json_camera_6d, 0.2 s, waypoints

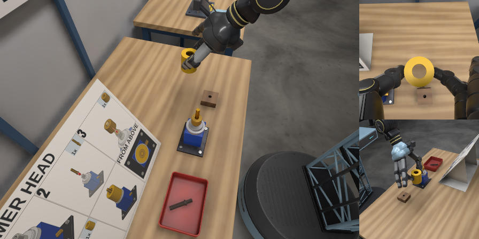R 37 -198 631, -55 28 78, 37 -76 54, 45, tips 0 -36 175, 30 107 171, 0 33 177, -30 98 175. Camera 618, 2 -57 -82
{"arm": {"position": [0.037, -0.198, 0.631], "rotation": [-0.747, -0.586, -0.315, 0.369, -0.759, 0.536], "gripper": 0.045, "thumb": [0.000, -0.036, 0.175], "index": [0.030, 0.107, 0.171], "middle": [0.000, 0.033, 0.177], "ring": [-0.030, 0.098, 0.175]}}

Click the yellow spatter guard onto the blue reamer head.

{"arm": {"position": [0.043, -0.171, 0.582], "rotation": [-0.774, -0.530, -0.346, 0.290, -0.783, 0.550], "gripper": 0.030, "thumb": [0.000, -0.005, 0.164], "index": [0.030, 0.109, 0.170], "middle": [0.000, -0.012, 0.157], "ring": [-0.030, 0.098, 0.175]}}
